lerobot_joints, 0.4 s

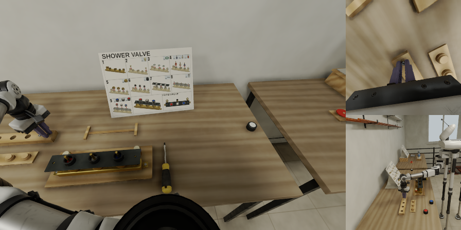R joints -77 93 94 58 85 89 127, 682 494 34, 0 0 -100, -95 31 0, 10. Torso joints 587. Base. Head -6 47. Camera 249 -8 558, 68 -7 -73, -10 -100 0
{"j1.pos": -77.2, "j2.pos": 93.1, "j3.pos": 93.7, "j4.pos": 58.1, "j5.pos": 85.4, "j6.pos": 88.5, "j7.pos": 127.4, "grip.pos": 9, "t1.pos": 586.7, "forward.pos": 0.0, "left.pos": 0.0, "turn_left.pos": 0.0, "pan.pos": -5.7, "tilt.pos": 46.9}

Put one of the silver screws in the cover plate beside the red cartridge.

{"j1.pos": -77.2, "j2.pos": 95.2, "j3.pos": 92.5, "j4.pos": 58.1, "j5.pos": 84.2, "j6.pos": 90.6, "j7.pos": 127.4, "grip.pos": 0, "t1.pos": 586.7, "forward.pos": 0.0, "left.pos": 0.1, "turn_left.pos": 0.0, "pan.pos": -5.7, "tilt.pos": 46.9}
